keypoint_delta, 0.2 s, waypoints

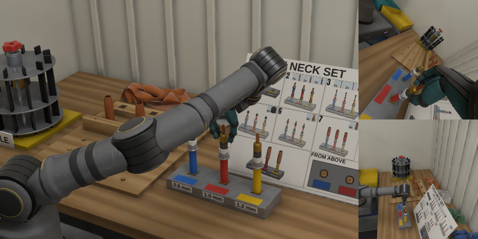R 69 638 1189, 0 100 0, -75 0 66, 24, tips 13 21 105, 18 57 105, 3 57 106. Base. Camera 792, -2 45 89, 100 5 0

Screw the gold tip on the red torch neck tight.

R500500501496500502502500496t500499500i500499500 B500500500
